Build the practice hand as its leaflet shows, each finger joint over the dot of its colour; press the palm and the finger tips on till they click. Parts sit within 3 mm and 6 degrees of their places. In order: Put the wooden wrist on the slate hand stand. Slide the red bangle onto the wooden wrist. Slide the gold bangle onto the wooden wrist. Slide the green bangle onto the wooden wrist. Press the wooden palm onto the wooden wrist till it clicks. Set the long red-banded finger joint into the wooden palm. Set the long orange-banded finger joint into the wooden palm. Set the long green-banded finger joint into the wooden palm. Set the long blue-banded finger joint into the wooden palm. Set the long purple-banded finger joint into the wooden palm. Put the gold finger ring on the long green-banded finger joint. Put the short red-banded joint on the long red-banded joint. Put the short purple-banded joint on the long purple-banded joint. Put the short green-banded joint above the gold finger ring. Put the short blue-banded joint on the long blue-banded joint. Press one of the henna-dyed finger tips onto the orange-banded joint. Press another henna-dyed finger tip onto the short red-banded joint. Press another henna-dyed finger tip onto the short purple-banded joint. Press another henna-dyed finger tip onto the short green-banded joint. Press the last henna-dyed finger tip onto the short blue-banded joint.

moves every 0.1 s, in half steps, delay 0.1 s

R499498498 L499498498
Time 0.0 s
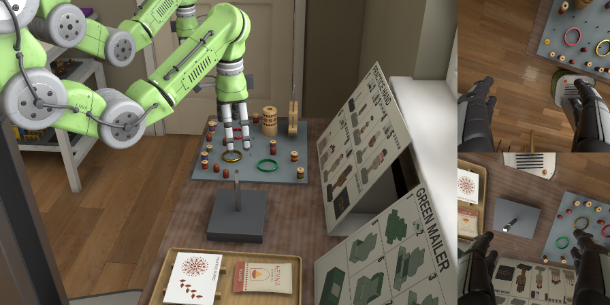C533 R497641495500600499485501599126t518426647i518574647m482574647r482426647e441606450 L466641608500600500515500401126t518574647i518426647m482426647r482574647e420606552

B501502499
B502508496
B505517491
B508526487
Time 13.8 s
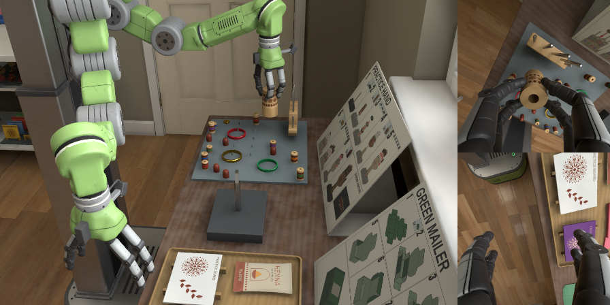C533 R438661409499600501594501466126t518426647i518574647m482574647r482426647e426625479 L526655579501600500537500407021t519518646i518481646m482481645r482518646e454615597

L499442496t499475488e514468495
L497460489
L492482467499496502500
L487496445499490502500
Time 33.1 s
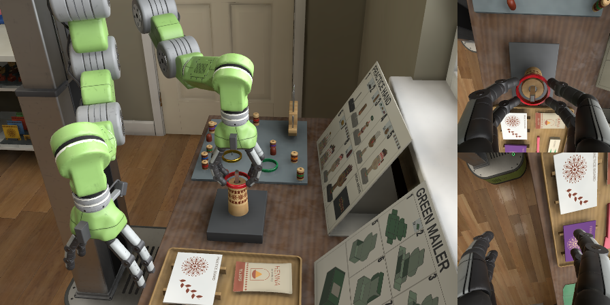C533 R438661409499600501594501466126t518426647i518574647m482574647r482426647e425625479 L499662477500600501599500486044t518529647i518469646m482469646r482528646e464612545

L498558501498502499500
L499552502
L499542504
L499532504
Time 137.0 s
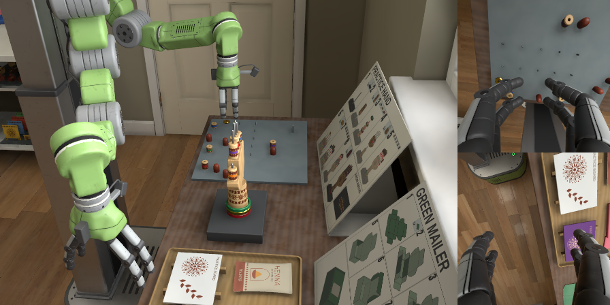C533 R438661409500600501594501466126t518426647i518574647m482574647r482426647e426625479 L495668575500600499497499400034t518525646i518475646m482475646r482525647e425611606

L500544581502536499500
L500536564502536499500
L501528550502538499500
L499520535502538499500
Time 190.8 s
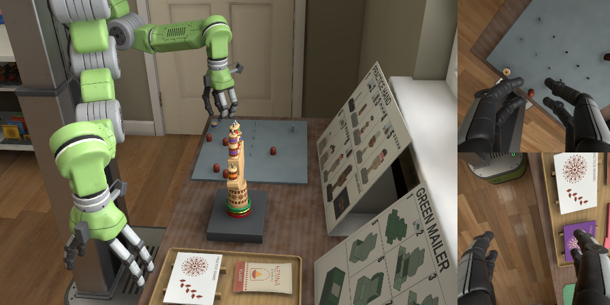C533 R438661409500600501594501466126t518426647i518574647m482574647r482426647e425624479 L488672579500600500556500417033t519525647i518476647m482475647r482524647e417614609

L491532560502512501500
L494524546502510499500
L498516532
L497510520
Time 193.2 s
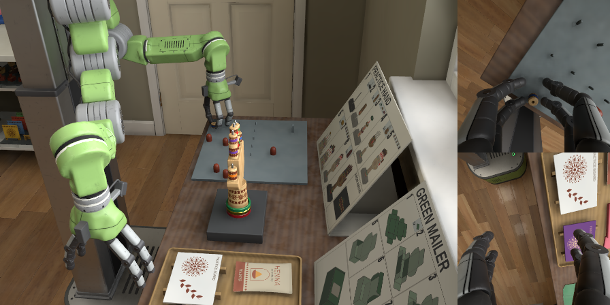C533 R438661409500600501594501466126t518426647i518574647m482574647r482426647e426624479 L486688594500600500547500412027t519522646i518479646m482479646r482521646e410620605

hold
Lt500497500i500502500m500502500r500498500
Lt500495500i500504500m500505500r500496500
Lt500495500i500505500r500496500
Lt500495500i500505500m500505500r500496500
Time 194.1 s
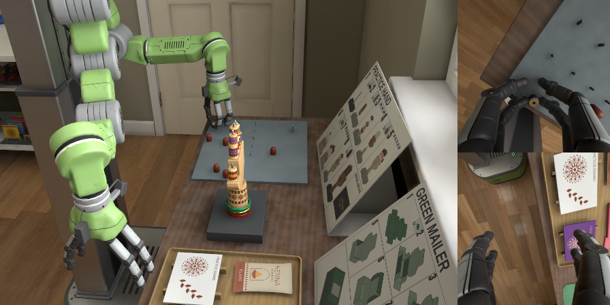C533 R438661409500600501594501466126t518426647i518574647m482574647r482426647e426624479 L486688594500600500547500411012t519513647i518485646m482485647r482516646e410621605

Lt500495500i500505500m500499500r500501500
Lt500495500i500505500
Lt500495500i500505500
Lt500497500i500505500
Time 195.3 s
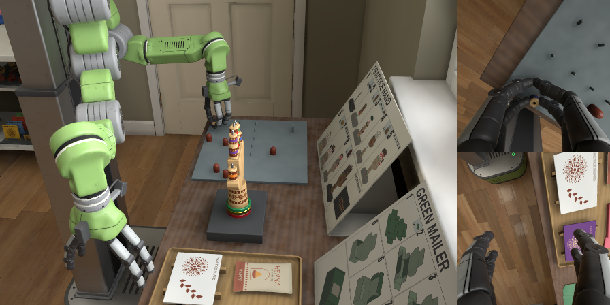C533 R438661409500600501594501466126t518426647i518574647m482574647r482426647e426624479 L486688594500600500547500411000t519504646i518493646m482487646r482515646e410621605

L500480500e502500501
L502468492e505508503
L503456480
L507444456500496500500
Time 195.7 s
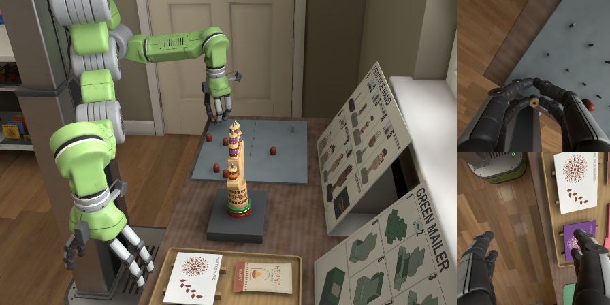C533 R438661409499600501594501466126t518426647i518574647m482574647r482426647e425624479 L486683593501600500547500411000t519504646i518493646m482487646r482515646e410621606

L511440435499492502500
L513442419499488502500
L516444409499482502500
L517448403498478501500
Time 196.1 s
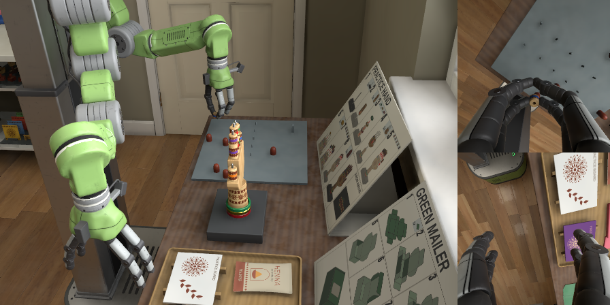C533 R438661409499600501594501466126t518426647i518574647m482574647r482426647e426624479 L488670578501600501553500415000t519504646i518493646m482487646r482515646e418620609

L517450403498474499500
L517450403498472499500
L517450403498472501500e569492450
L517450405498472501500e564482444
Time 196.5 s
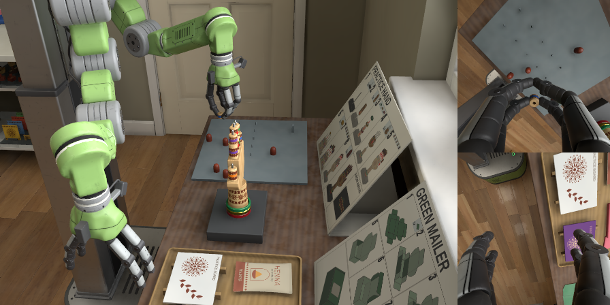C533 R438661409499600501594501466126t518426647i518574647m482574647r482426647e426624479 L492659556501600501568500427000t519504646i518493646m482487646r482515646e433618604

L516450407498472499500
L514450407498474499500
L512450406498474499500
L514448407498472499500
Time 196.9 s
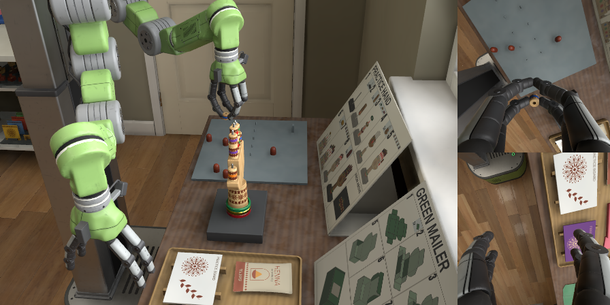C533 R438661409499600501594501466126t518426647i518574647m482574647r482426647e426624479 L496648535500600501582500443000t519504646i518493646m482487646r482515646e446613590

L514446407498472499500
L513440410498472499500
L510436414498474499500
L508434415496474499500
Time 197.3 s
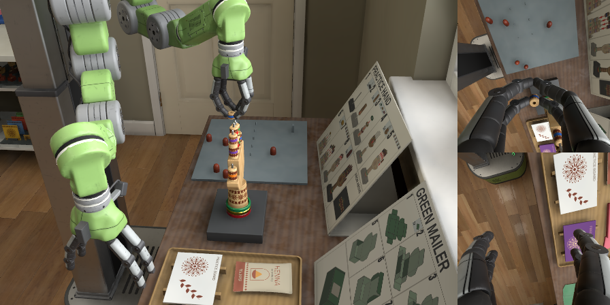C533 R438661409499600501594501466126t518426647i518574647m482574647r482426647e426624480 L498636514500600501592501461000t519504646i518493646m482487646r482515646e456603574

L507434419496472499500
L504442429498476499500
L504456439498480499500e518452449
L503482449498486499500e513472460
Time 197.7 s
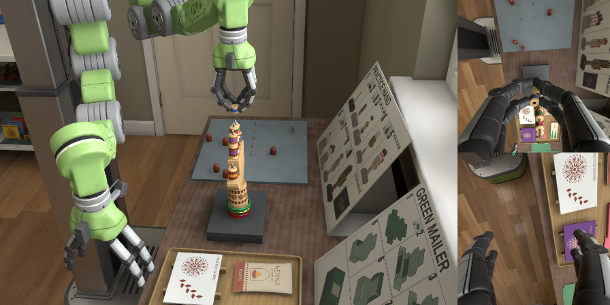C533 R438661409499600501594501466126t518426647i518574647m482574647r482426647e425624480 L500623497500600501598501479000t519504646i518493646m482487646r482515646e462589559

L502502461498490499500e508494471
L503512482e504506486
L503508497e501506498
L501504502e499506502
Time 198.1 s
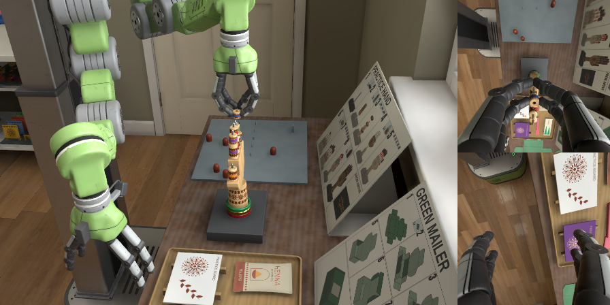C533 R438661409499600501594501466126t518426647i518574647m482574647r482426647e425624480 L500624489499600501599501485000t519504646i518493646m482487646r482515646e464585553

L499502504499500498500e498504501
Le498502501
hold
hold
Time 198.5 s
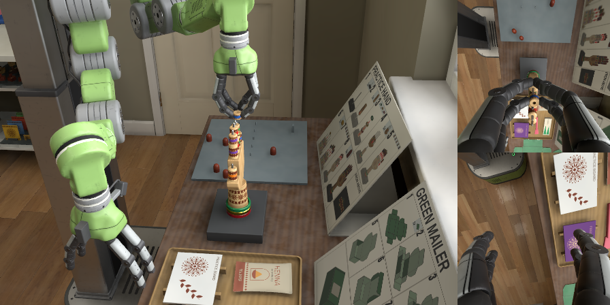C533 R438661409499600501594501466126t518426647i518574647m482574647r482426647e425624480 L500624490500600501599500485000t519504646i518493646m482487646r482515646e464586553

L497506503
L495512503
L495512503
L498508501
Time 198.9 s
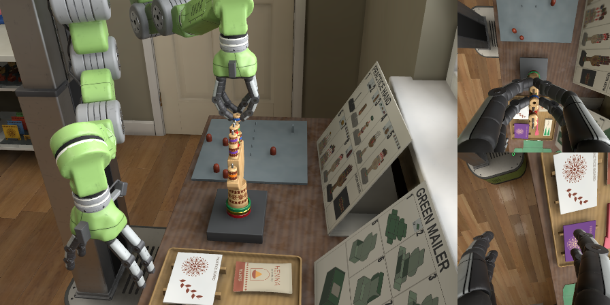C533 R438661409499600501594501466126t518426647i518574647m482574647r482426647e425624480 L500626490500600501599500485000t519504646i518493646m482487646r482515646e463587553

L499506502
L499506502
hold
L497500503
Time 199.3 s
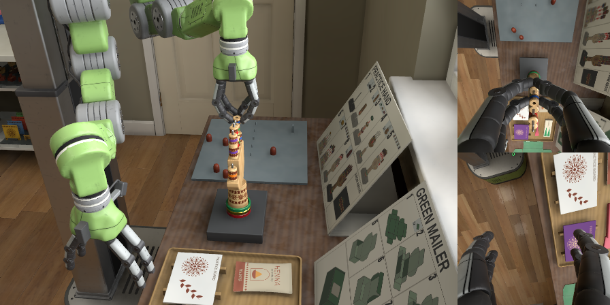C533 R438661409499600501594501466126t518426647i518574647m482574647r482426647e425624480 L500627489500600501599500485000t519504646i518493646m482487646r482515646e463588553

hold
hold
hold
hold
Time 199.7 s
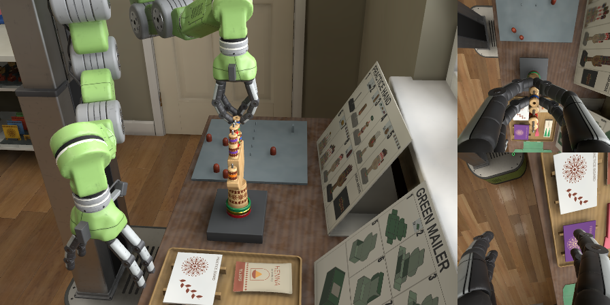C533 R438661409499600501594501466126t518426647i518574647m482574647r482426647e425624480 L500627490500600501599500485000t519504646i518493646m482487646r482515646e463588553

hold
L497498503
hold
hold
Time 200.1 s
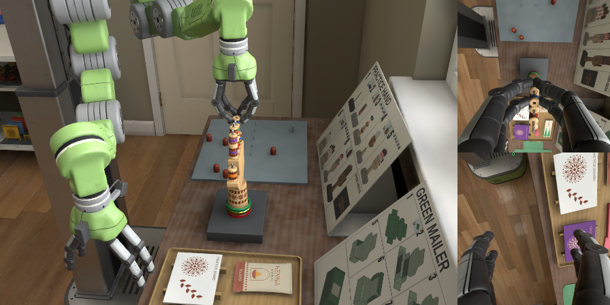C533 R438661409499600501594501466126t518426647i518574647m482574647r482426647e425624480 L500627490500600501599500485000t519504646i518493646m482487646r482515646e463588553

hold
L498506501
L498514501
L498520501
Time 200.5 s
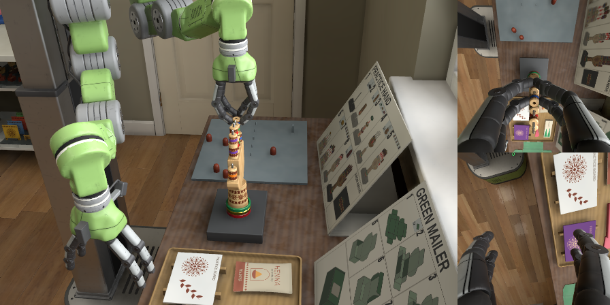C533 R438661409499600501594501466126t518426647i518574647m482574647r482426647e425624480 L500629490500600501599500485000t519504646i518493646m482487646r482515646e463589553

L497522503
L499518504e499510502
L499510502i500513494m500513495e499504502
Lt500498498i500506497m500508497r500491497e500500500
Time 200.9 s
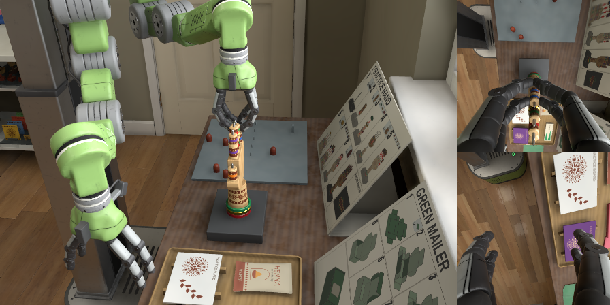C533 R438661409499600501594501466126t518426647i518574647m482574647r482426647e425624480 L500633490500600501599500486000t519504646i518493646m482487646r482515646e463592554

Lt500509500i500494499m500498499r500500499
Lt500517500i500485500m500491500r500507500
Lt500516501i500485501m500490500r500508500
L498500501m500492501
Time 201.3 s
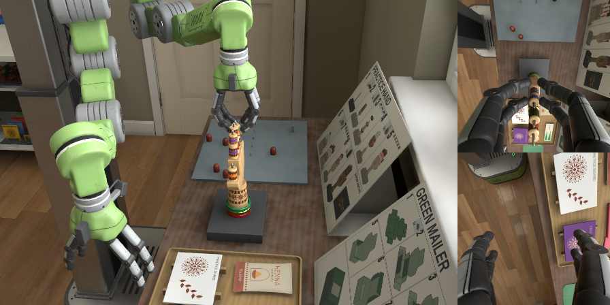C533 R438661409499600501594501466126t518426647i518574647m482574647r482426647e425624480 L500633490500600501599500485015t519516646i518485646m482482646r482518646e463592554

Lm500497500
Li500498500m500499500r500501500
hold
Lr500499500
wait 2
L499486502
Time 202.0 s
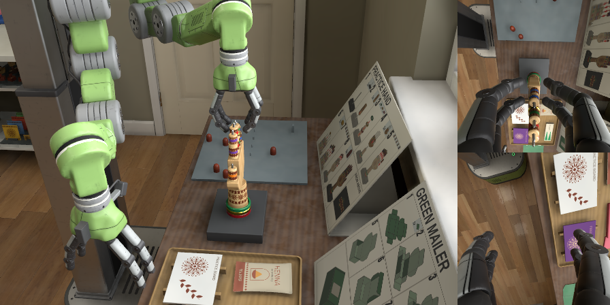C533 R438661409499600501594501466126t518426647i518574647m482574647r482426647e425624480 L500633490500600501599500485029t519523647i518478646m482477646r482523646e463592554

L499472502
L499456502
L497446503
L495452511
